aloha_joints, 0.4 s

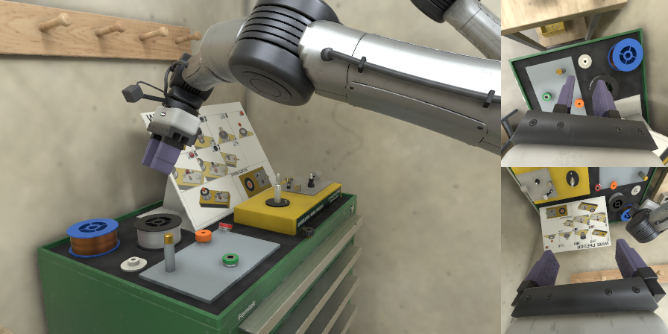R joints 135 20 -99 72 -68 97 -129, 554 -99 484, 34 -1 -94, 0 100 -1, 94. L joints 109 8 -119 53 94 -89 -74, 703 152 192, 19 43 -88, 91 -41 0, 32. Torso joints 373. Base. Camera 208 663 351, 49 -84 -23, -86 -50 -1
[1.899, 0.137, -2.080, 0.934, 1.636, -1.556, -1.286, 0.34, 2.349, 0.343, -1.729, 1.248, -1.188, 1.697, -2.250, 1.00, 0.373, 0.000, 0.000, 0.000]

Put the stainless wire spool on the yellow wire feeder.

[1.847, 0.185, -2.132, 1.121, 1.342, -1.091, -1.664, 0.34, 2.349, 0.343, -1.729, 1.249, -1.188, 1.696, -2.250, 1.00, 0.373, 0.000, 0.000, 0.000]
